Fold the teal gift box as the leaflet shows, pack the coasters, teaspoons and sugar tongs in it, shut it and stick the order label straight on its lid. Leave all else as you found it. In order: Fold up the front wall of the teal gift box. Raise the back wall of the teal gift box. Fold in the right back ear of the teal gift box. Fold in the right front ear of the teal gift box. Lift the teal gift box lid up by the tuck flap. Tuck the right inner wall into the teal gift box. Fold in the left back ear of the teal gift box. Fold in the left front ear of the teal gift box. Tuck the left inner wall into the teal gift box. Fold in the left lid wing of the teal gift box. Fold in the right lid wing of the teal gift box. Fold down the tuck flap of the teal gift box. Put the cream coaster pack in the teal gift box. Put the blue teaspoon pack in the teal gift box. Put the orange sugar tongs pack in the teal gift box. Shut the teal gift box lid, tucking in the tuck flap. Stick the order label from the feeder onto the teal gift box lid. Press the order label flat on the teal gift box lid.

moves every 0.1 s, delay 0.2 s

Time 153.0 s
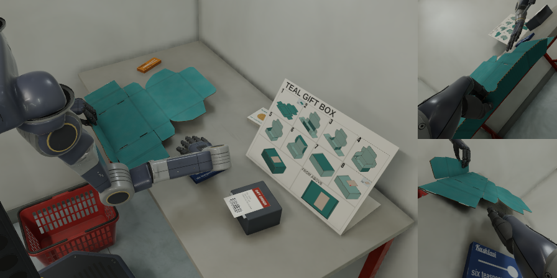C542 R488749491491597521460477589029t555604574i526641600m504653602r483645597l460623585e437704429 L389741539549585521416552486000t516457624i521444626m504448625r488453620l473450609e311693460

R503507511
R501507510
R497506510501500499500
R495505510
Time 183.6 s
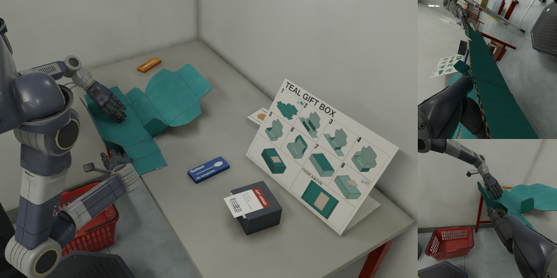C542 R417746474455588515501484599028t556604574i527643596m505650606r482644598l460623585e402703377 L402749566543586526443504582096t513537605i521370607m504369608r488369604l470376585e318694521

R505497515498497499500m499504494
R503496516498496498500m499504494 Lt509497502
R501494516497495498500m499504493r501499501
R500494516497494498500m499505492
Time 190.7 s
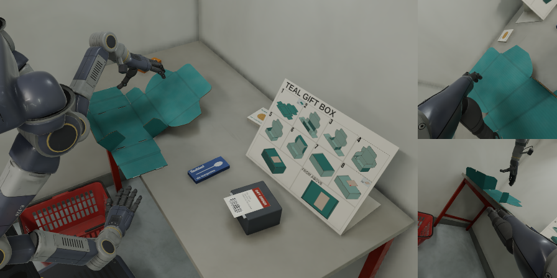C542 R428770449505587549510450586030t556604574i527643597m504654602r483644597l460623585e379689369 L438707555491598516412500453096t515537606i521370607m504369608r488369604l470376585e398692474

L499500500
hold
hold
hold
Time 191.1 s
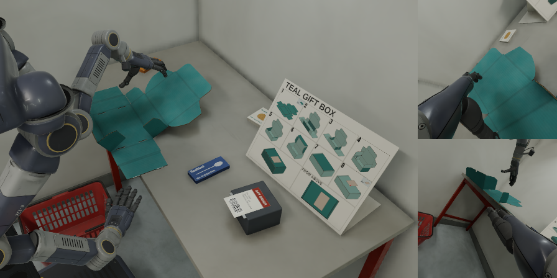C542 R428770449505587549510450586030t556604574i527643597m504654602r483644597l460623585e379689369 L439707556492598516412500452096t515537606i521370607m504369608r488369604l470376585e399691474

hold
R498499499
hold
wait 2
R500497499 L502499501t500495505i500508506m500507506r500506506l502506507
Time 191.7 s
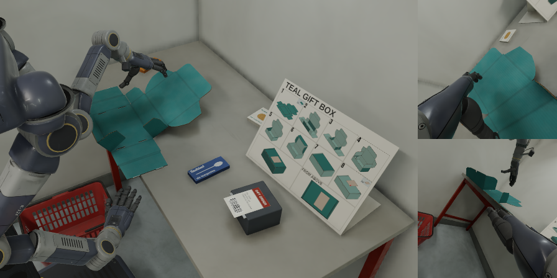C542 R428770448505587549510450586030t556604574i527643597m504654602r483644597l460623585e379688369 L439707556492598516412500452096t515537606i521370607m504369608r488369604l470376585e399691474

R500493499499499500500 L506499502t500488509i500513510m500512510r500512510l502511511
R500487499498498500500 L512498505499500499500t500488509i500513510m500512510r500512510l502511511
R501481500498498500500e503491485 L518498508498500499500t500491507i500512509m500512509r500513509l501511509
R502478500498498500500 L522497510498500499500t500494504i500512508m500513508r500512508l500510507
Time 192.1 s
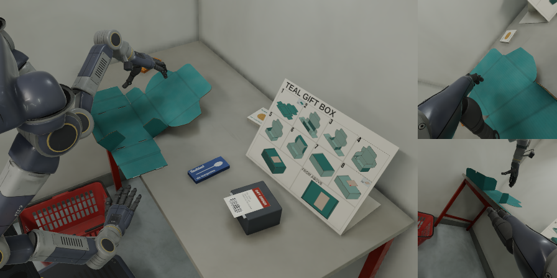C542 R428767448505588548508452587030t556604574i527643597m504654602r483644597l460623585e379687367 L442707557492599515412500452096t515527614i521381616m504380617r488379613l472386595e401690475

R502478501498498500500 L524498511498500499500t500496502i500507504m500511506r500508505l500504503
R502480504498497500500 L524497511498499499500t500496502i500506503m500506503r500506503l500503502
R503483509497496500500 L524497510498499499500t500495503m500503501e515484511
R505488517497495500500 L524497510498500499500t500492504
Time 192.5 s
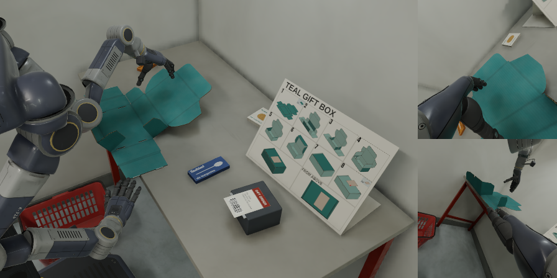C542 R429757449502589545505455589030t556604574i527643597m504654602r483644597l460623585e381683360 L454706562493599511413499452096t515519619i521392623m504393625r488391621l472394601e407684481

R507492524497494500500 L524497510498500499500t500493502i500507503m500504501l500501501
R508495529496494499500 L524497511498500499500t500499500i500501500m500501500
R508496531496493499500 L524498511498500499500t500497501i500502500
R507495530496493500500 L523497512499500499500t500500501i500497499m500498500
